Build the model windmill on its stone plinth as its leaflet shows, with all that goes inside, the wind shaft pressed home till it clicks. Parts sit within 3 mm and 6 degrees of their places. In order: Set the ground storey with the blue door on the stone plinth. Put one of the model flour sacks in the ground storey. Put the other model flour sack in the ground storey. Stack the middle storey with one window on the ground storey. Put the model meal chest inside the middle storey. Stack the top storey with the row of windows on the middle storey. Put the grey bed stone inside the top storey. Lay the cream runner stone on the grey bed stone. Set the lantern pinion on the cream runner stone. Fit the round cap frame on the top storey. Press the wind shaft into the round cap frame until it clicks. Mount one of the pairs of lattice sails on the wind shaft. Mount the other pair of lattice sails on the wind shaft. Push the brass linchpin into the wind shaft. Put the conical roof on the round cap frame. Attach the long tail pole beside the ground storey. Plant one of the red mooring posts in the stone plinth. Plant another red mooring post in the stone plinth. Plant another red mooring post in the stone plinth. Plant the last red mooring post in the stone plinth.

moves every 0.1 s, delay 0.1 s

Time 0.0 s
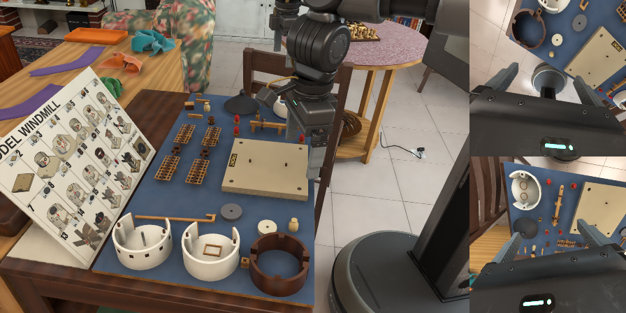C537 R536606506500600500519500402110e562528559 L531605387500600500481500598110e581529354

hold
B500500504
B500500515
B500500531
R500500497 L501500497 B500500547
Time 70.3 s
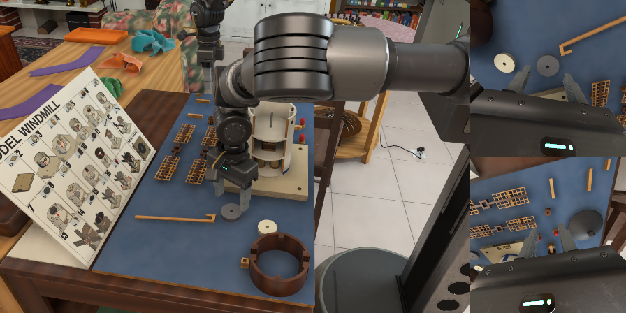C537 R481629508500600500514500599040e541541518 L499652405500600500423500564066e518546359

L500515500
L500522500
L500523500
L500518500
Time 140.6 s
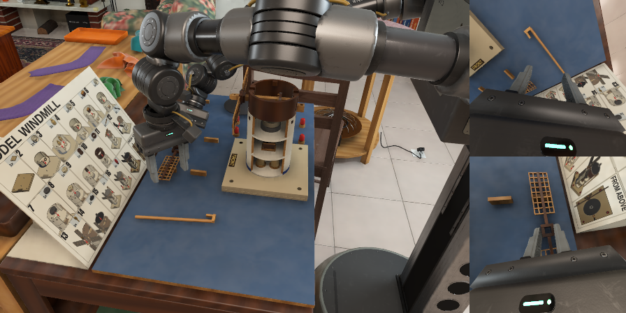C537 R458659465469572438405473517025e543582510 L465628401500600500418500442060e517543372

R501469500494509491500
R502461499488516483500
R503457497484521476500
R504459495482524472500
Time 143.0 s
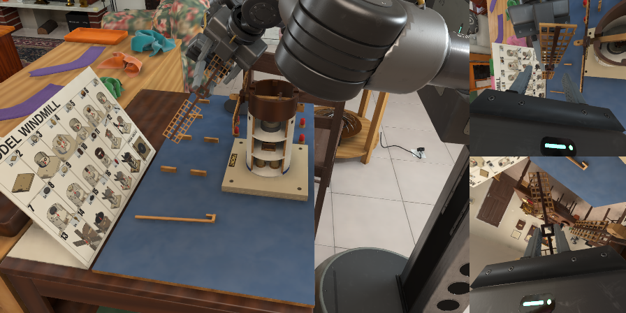C537 R482597437484541410576563515025e546582527 L491582437457576548579558479060e523533344

L495515517505495498500
L493513509
L495507504
L499502501500500500500
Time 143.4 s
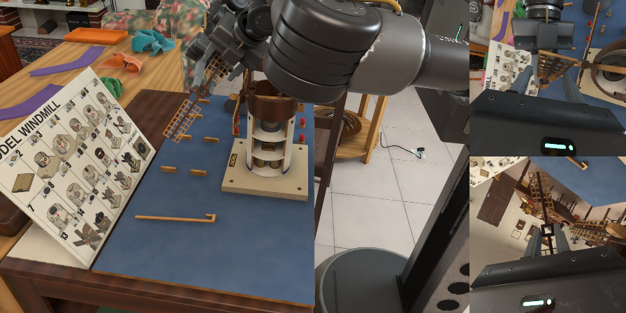C537 R481597437484541410576563515025e546582527 L490586443455574550582557489060e521537348

hold
hold
L500500500
L499500500500500500460
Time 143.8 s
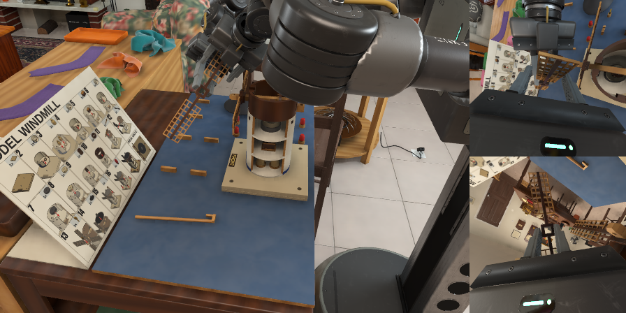C537 R482597437484541410576563515025e546582527 L490587443455574550582557489060e521537348

L500500500500500500460
L500500500500500500460
L500500500500500500460
L500500500500500500490
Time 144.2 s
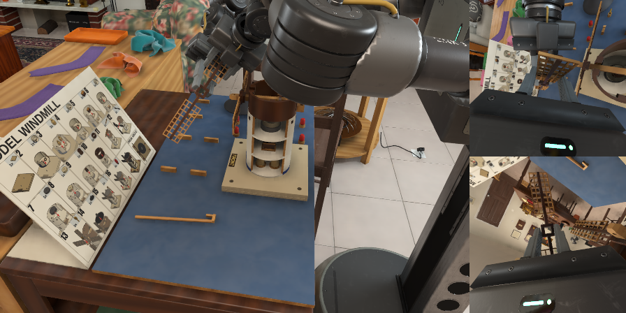C537 R481597437484541410576563515025e546582527 L489587443455574550582557489041e521537348

L500500500500500500490
L500500500500500500490
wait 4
R500500500500500500519
hold
hold
hold
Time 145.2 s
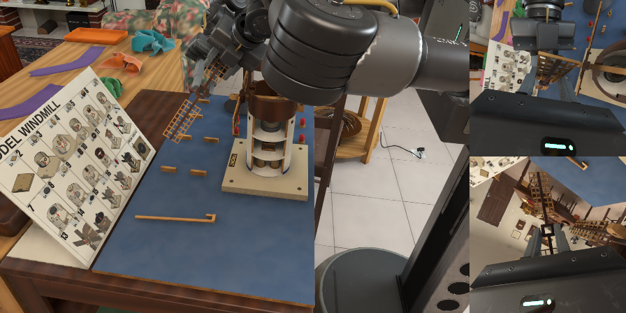C537 R481597437484541410576563515039e546582527 L489587443456574550582557489041e521537348

hold
hold
R502497506
R503492517501500500500
R506488534505500499500
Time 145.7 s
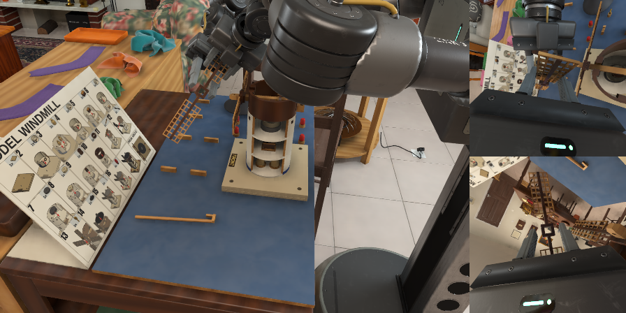C537 R482597438484541410576563515044e547581529 L489587443456574550582557489041e521537348

R510484549511500498500
R516485558517500498500e508455542 L501499500
R521488562521500497500e512442546
R526496563524500496500e515438543 L500500500498503503500
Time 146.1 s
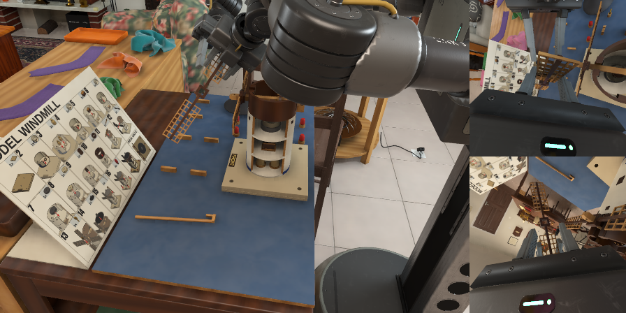C537 R486592455485553416577559523044e549572539 L489587443456574550582557489041e521537348

R531505561526499496500e519439536 L498500501494508507500
R533516558527499495500e520442528 L497501502488515512500
R533526555527500495500e519450520 L496502503483521516500
R532534553527500495500e515460512 L496503504479525519500
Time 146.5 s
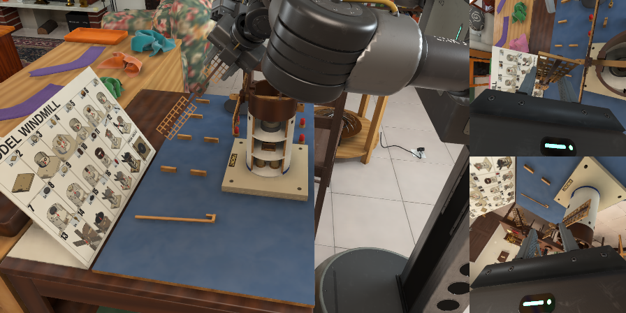C537 R499594481489581442581541543044e558544556 L489587444454574549572563471041e521535350

R530542549527500495500e509469503 L497503504478527521500
R527546546526500496500e503479497 L497502504477528521500
R526548543525500496500e499485493 L498502503477528520500
R524546540522500496500 L498501503477528519500
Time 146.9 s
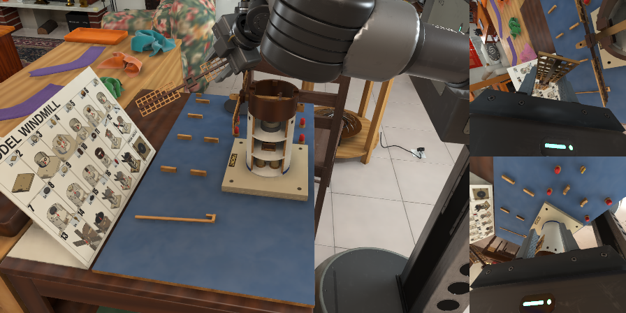C537 R510609498494595471583521552044e561536557 L487588445450574545539565435041e521533354

R522543537519500497500e496501495 L498502503476528519500
R517534529514499498500e497500496 L499502504476527519500
R511521520509499499500e498498497 L499502504475527519500e502486514
R506510511 L499502503475527518500e503485514
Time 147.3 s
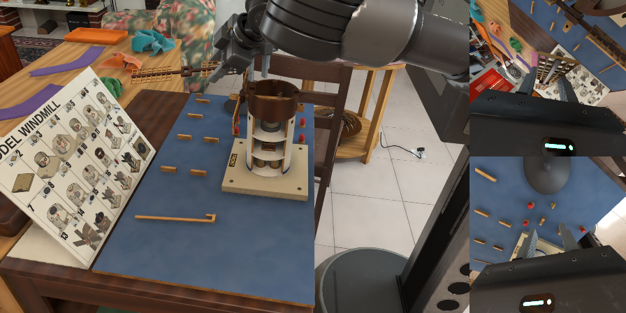C537 R519627514499600498583502556044e560535555 L487589447446574540487540409041e522527360

L499501502475527517500
L500502502474527516500
L499501503474527516500
L499502503473528516500
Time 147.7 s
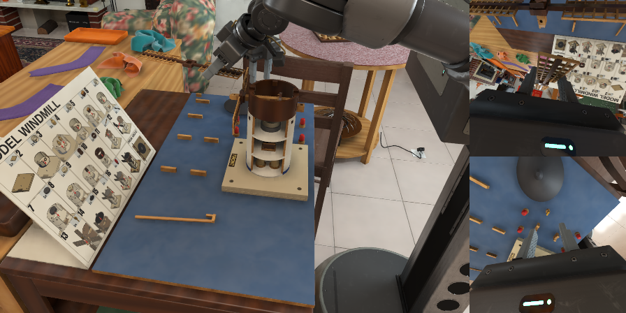C537 R520629515500600500583501556044e560535556 L486590448442574535448500415041e523522366

L499502503473527515500
L500502502473527515500
L500501502473527514500
L500501503472527513500
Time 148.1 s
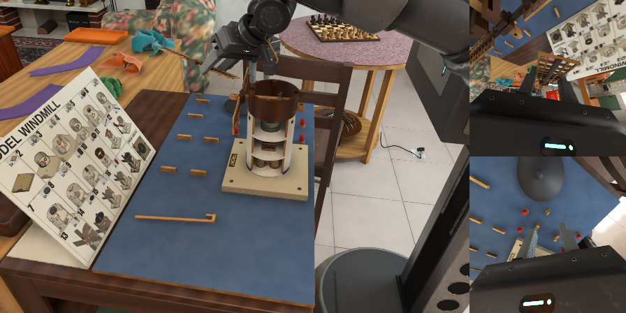C537 R520629515500600500583501556044e560535556 L486591449439573530425459448041e524519372

L499501503472526513500
L500502503471527513500e506487519
L500502503471527512500
L500501503471527512500
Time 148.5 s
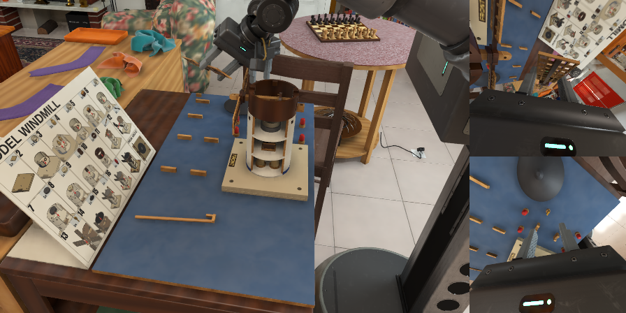C537 R520629515500600500583501556044e560535556 L486591450435572525425433498041e526514379

L500502503471526511500
L500501503470526511500
L500502502469526510500
L501502503469526509500
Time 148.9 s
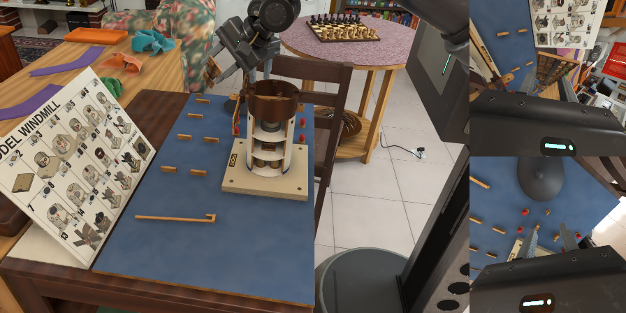C537 R520629515500600500583500556044e560535556 L486592452432571521446433551041e529511386

L502502503470526509500
L502502503469526508500e511490521
L502502503469526508500
L503501503470524507500
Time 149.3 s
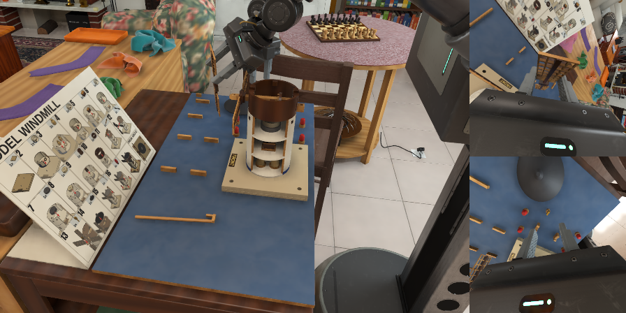C537 R520629515500600500583500556044e560535556 L486593453430569516479459589041e533507395

L504501502473521506500
L504500501477518505500
L505501499482514504500
L506500499488509502500
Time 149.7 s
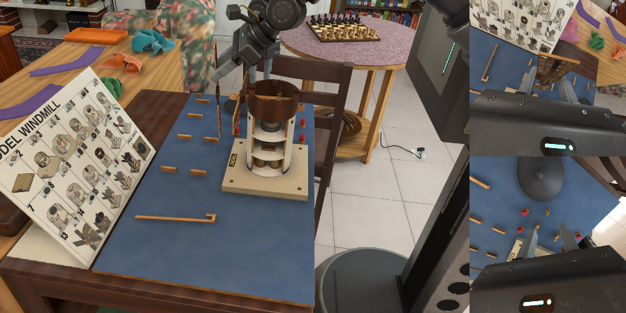C537 R520629515500600500583501556044e560535556 L487594454427568512509493599041e537505401

L507500498
L506500499
L504500500
hold
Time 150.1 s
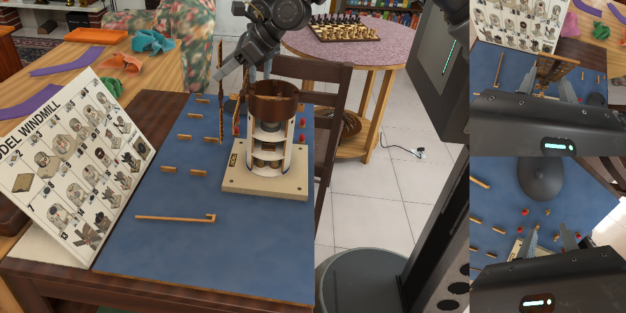C537 R520629515500600500583501556044e560535556 L490594453427568510514500599041e538504402

hold
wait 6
L501500499500501501500
L502500499
L503500498500502501500
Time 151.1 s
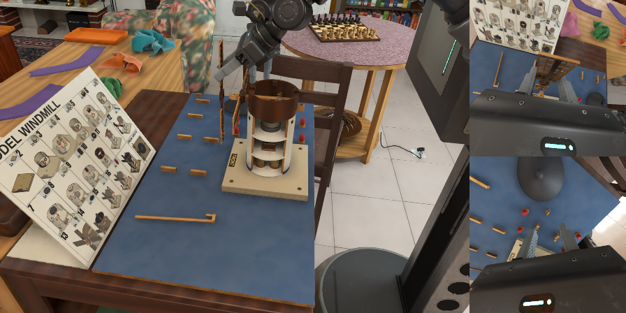C537 R520629515500600500583501556044e560535556 L490594453427567511515500599041e538504402

L505500498
L506500499
L506500499
L506500499
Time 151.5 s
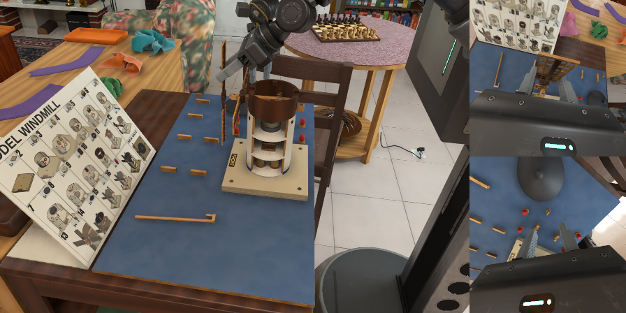C537 R520629515500600500583501556044e560535556 L492594452427567512516500599041e538504402

L506500499
L506500499
L506500499
L506500499
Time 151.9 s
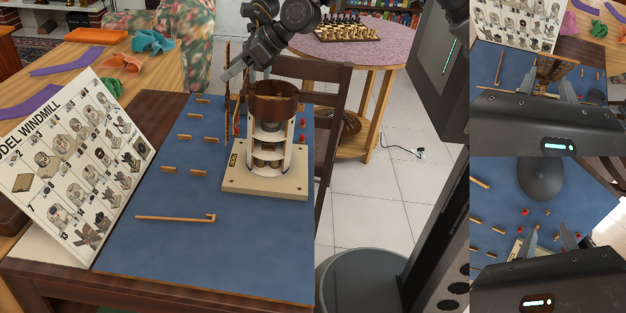C537 R520629515500600500583501556044e560535556 L494594452427567512516500599041e539503402

L506499499
L506500499
L507500499
L507500499
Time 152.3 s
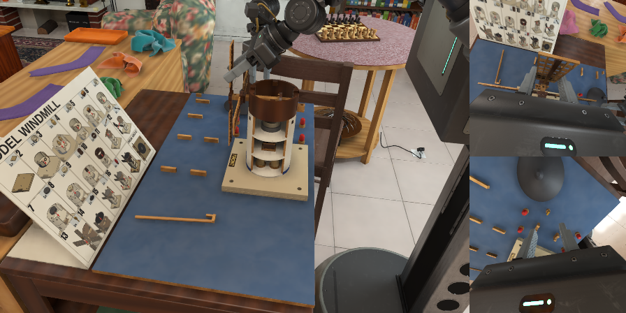C537 R520629515500600500583501556044e560535556 L497594452426567512516500599041e540502403

L506500499
L505500499
L505500499
L505500499
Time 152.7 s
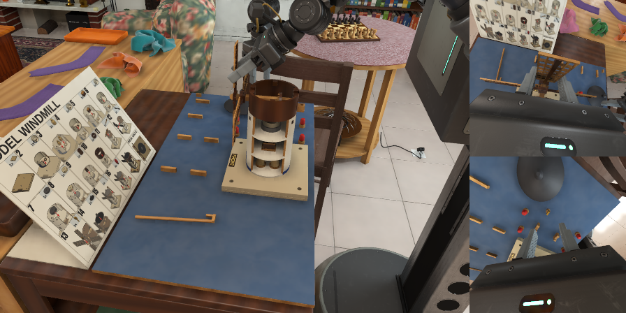C537 R520629515500600500583501556044e560535556 L499594451426567512516500599041e541502404

hold
hold
hold
L500500500500500500519
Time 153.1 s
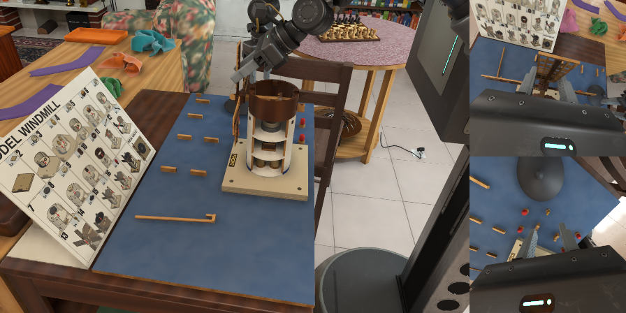C537 R520629515500600500583501556044e560535556 L500594451427567512516500599041e541502404

hold
hold
hold
L501499500
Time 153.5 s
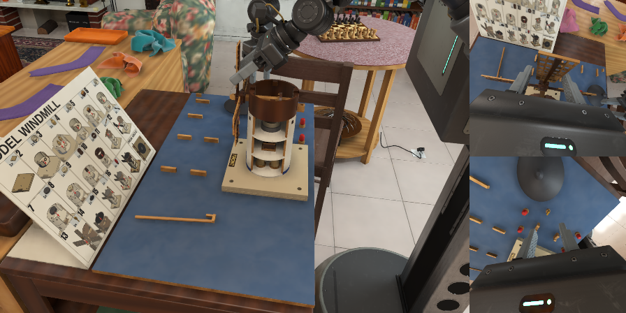C537 R520629515500600500583501556044e560535556 L500594451426567512516500599060e541502404

R496496500500495497500 L509492499
R491493501499489493500 L519484496501499499500
R488501501497480489500 L526476485506494496500e517473486
R488515501495474485500 L528474471512487492500
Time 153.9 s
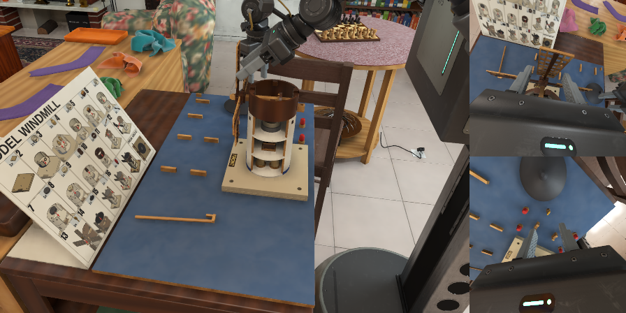C537 R517628516508600498574495567044e557535551 L506588449428568512514497599060e545496402

R494525500492470483500 L519481458517481488500
R500529498490469482500 L508491449520477485500
R505529498489471484500 L497500447520474484500
R506527498490475486500 L492505449520472484500e489506432
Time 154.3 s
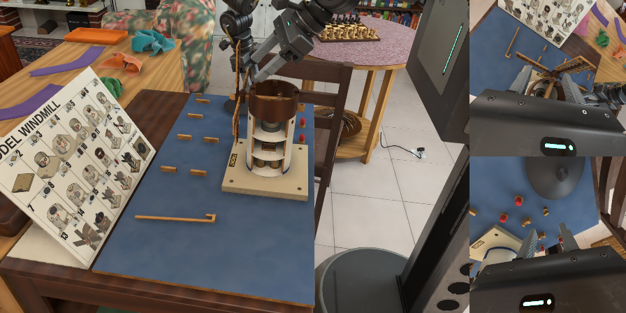C537 R517638516533594494539492592044e547543536 L510583431438578510482473595060e544490379

R507522500491481489500 L488512455519470484500e488514439
R506519500493486492500 L484516461517470485500e487520447
R504514500495491496500 L479522467516469485500e485526458
R502510500498496498500 L474525473515468485500
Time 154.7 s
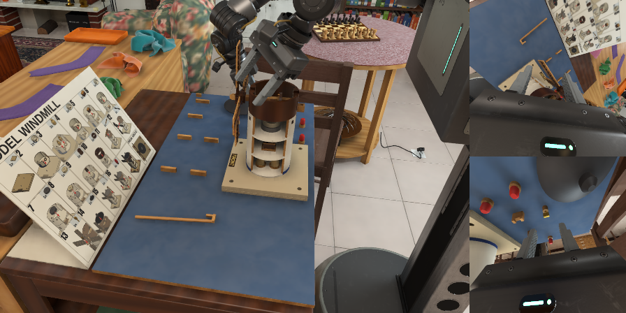C537 R519646515545589492519499598044e543550527 L505588416450586508444461574060e540494362

R501505501 L472528479514467485500
R501502500500500500500 L471529483512467485500
R500500500 L471530488510466486500
L470530491509466486500
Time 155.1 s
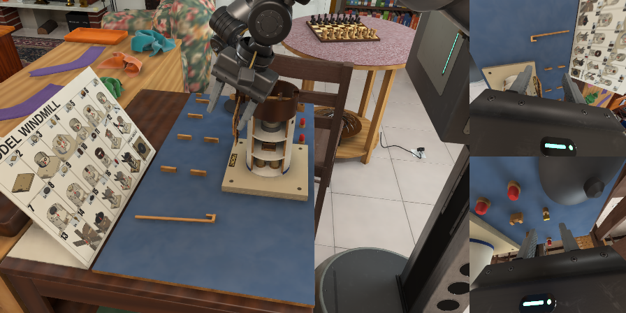C537 R519647515546588492517500599044e542552525 L492601408469595505409469527060e531510351

L469531492507466487500
L467533492506466487500
L466534493504466488500
L465535493503467488500
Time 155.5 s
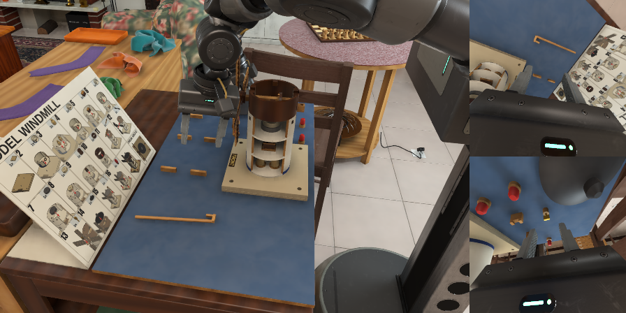C537 R519647515546588492517500599044e542552525 L479614405487599502403487479060e523523357

L466534493501470490500
L469533492500474491500
L478524493500482495500
L487515494499490498500
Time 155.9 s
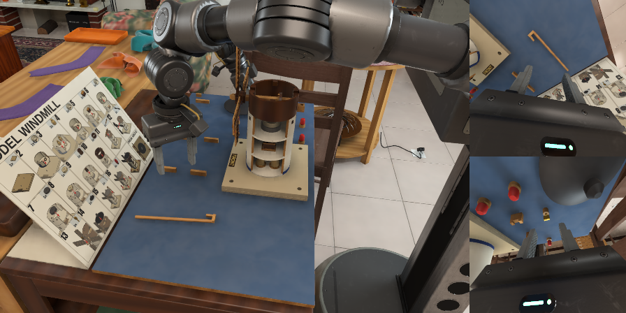C537 R519648516546588492517500599044e542552525 L468626402499600501415500447060e519535368

L494505496499496500500
hold
hold
L500500501
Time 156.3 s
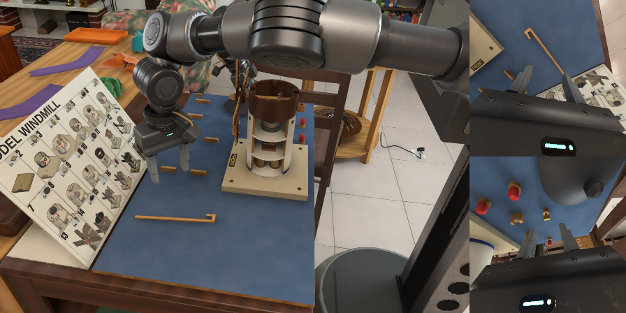C537 R519647515546588492517500599044e542552525 L466628401500600500418500442060e518540372

hold
hold
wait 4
R501507500500500500486
R501514500500501500500
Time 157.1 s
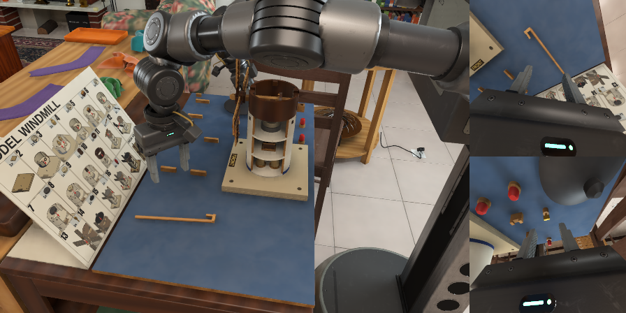C537 R519648516546588492517500599044e542552525 L465628401500600500418500442060e518540372

R502522500
R500523501500501500500
R500519500
R500511500
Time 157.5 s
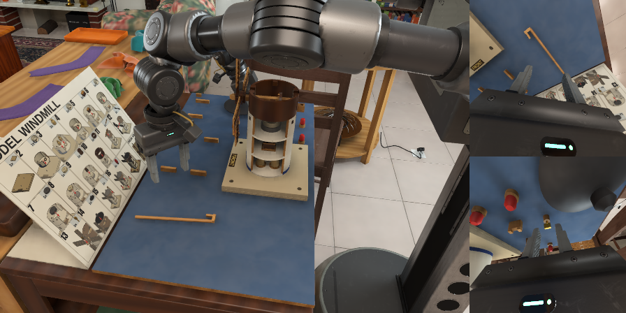C537 R519656516546588492518500598030e542560523 L465628401500600500418500442060e518540372

R501505500
hold
hold
hold
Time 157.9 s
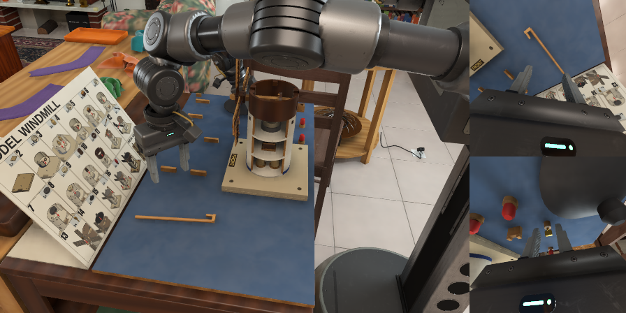C537 R520658515546588492518500598030e542561523 L466628401500600500418500442060e518540372

R500500500500500500470
hold
hold
hold
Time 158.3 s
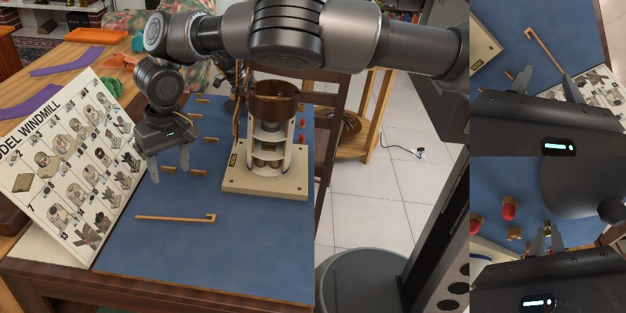C537 R520658515546588492518500598013e542561523 L465628401500600500418500442060e518540372

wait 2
R500494500
R500484500
R501474504500506500500
R504470511500518501500
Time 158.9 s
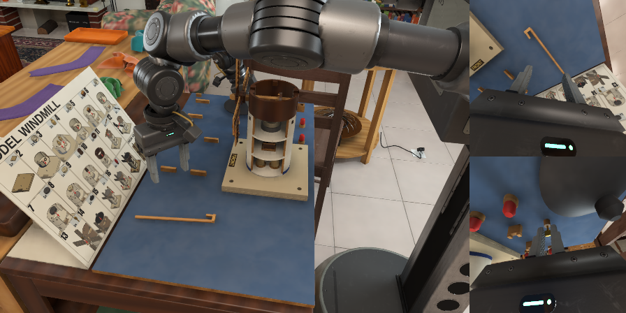C537 R519655516546588492518500598013e542558524 L465629401500600500418500442060e518540372

R506473519500525500500
R506480523499526500500
R506488520499521499500
R504494514499513499500
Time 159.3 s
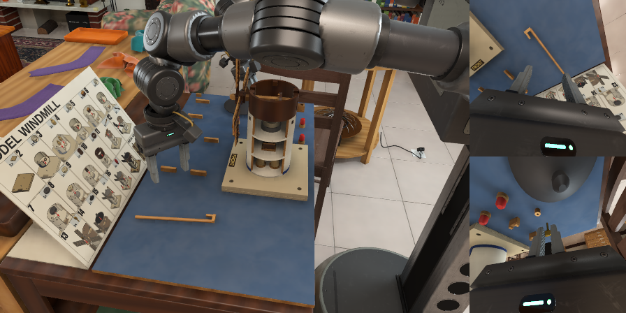C537 R521645522541589479545500589013e548552540 L466628401500600500418500442060e518540372

R502497507500506499500
hold
hold
hold
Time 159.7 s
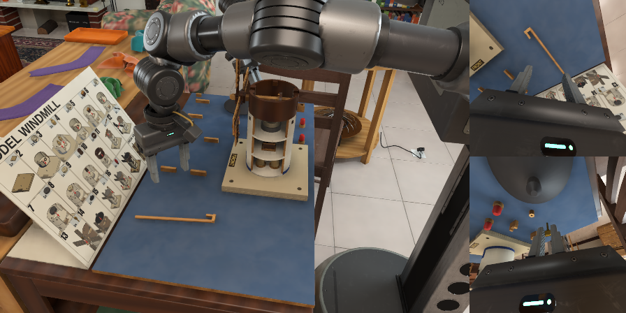C537 R522643525539588474556500583013e551551546 L465628401500600500418500442060e518540372

hold
R500499500 L500498500
R500494500e501494502 L500494500e500492500
R500487500e501487502 L500487500e500485500
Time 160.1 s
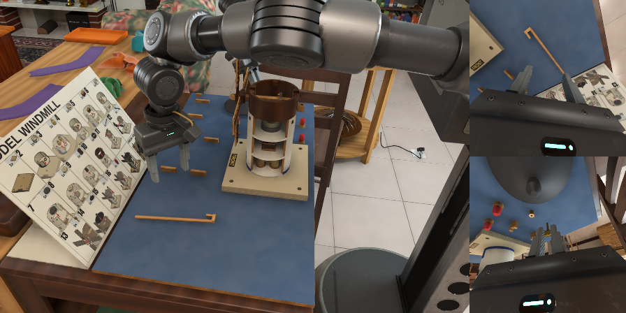C537 R522643526539588474556500583013e551551546 L465628401500600500418500442060e518539372

R501480500e501481502 L501480500e500479500
R501474500e501476501 L501474500e500476500
R501474500e501476501 L501474500e500476500
R500476500e500477501 L500476500e500477500
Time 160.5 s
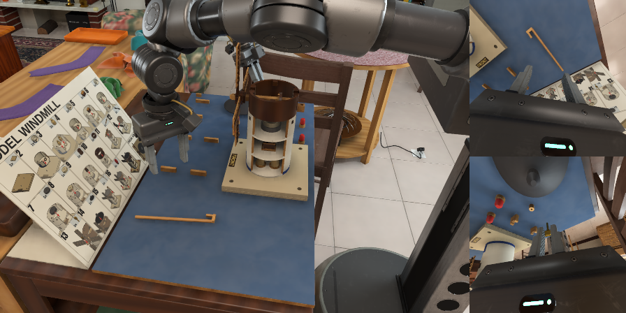C537 R523635526539588474556500583013e552542547 L466620401500600500418500442060e518529372

R500479500e500479500 L500479499e500478500
R499480500e500480500 L500480499e499480500
R500479500e500479500 L500479500e500480500
R500480500e500480501 L500480500e500480500
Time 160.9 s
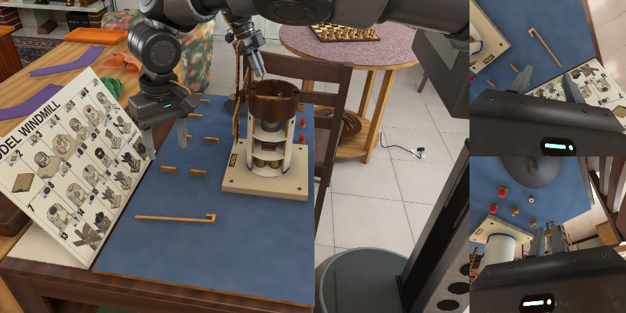C537 R522626526539588474556500583013e552533547 L466611401500600500418500442060e518521372

R500481500e500481501 L500480500e500481500
R500482500e500482501 L501482500e499482500
R500481500e500480501 L500481500e499480501
R500479500e500479501 L500480500e500479500
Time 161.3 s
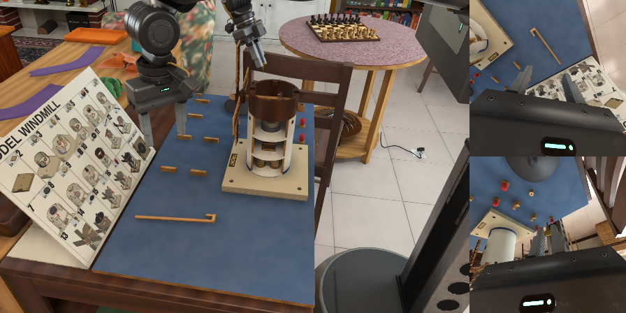C537 R522619526539588474556500583013e552528547 L466604401500600500418500442060e518515372

R500481500e500481501 L500481500e500481500
R501483500e500483501 L501483500e500484500
R501484500e500484501 L500484500e500484500
R500483500e500483501 L500483500e499484500
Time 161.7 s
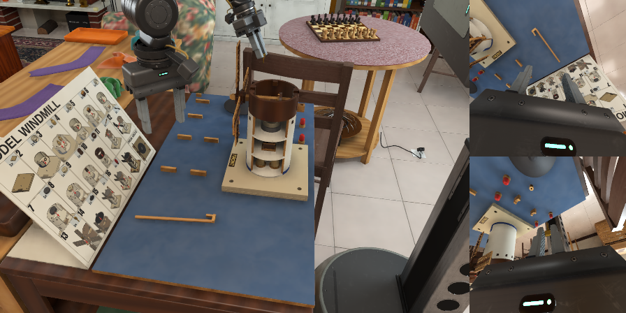C537 R523611526539588474556500583013e552518547 L466596401500600500418500442060e518506372

R500486500e499484500 L500486500e499484500
R500491500e499489499 L500491500e499488500
hold
hold
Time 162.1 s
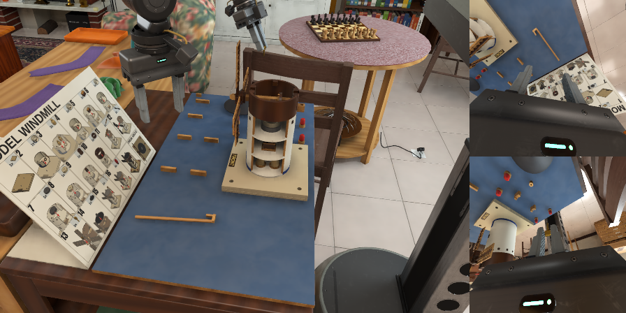C537 R523606526539588474556500583013e551514547 L466591401500600500418500442060e518502372

hold
L500499500
hold
B500500501
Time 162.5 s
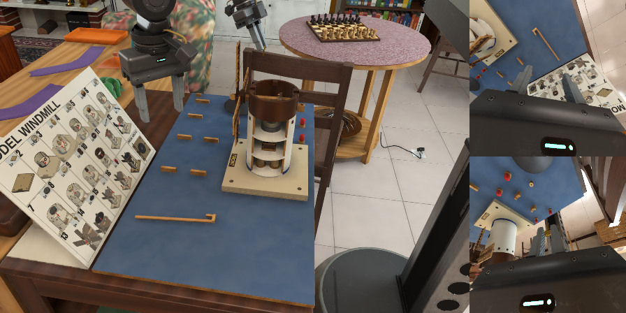C537 R522606526539588474556500583013e551514547 L465591401500600500418500442060e518501372

B500500508
B500500523
R499499498 L500500498 B500500540
R499499496 B500500554
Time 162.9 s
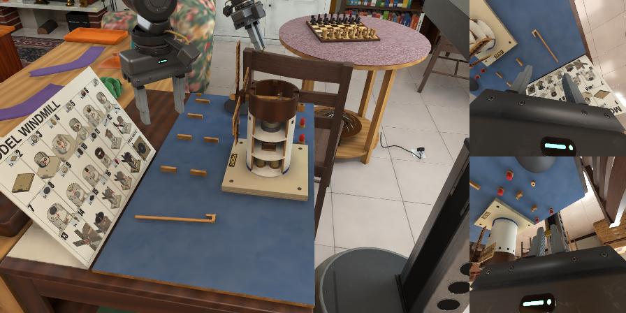C537 R519606522540588475552500585013e545514541 L467591395500600499421499439060e522501365

L500500494 B500500563
R500499497 B500500570
B500500573
B500500570
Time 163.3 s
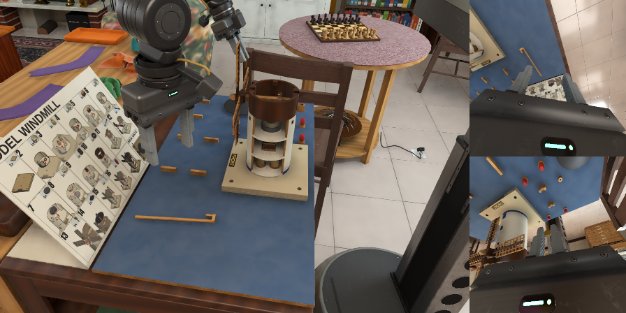C537 R504606496544588484535500594013e525514520 L477591361500600500434500425060e537501343

B500500563
B500500553
B500500539
L500500502 B500500524
